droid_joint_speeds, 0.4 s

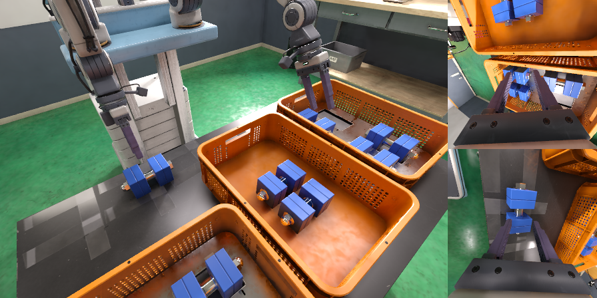R joints 6 42 140 -5 -22 88, 630 -214 127, 33 0 -94, 94 1 33, 46. L joints 9 48 94 0 9 79, 873 276 211, 50 8 -86, -87 5 -50, 46. Torso joints 730. Camera 1148 -256 551, -60 41 -69, 58 81 -3

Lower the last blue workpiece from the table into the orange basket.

[-0.02, 0.05, -0.01, 0.04, -0.05, -0.02, 0.42, 0.00, 0.00, 0.00, 0.00, 0.00, 0.00, 0.42, 0.000]
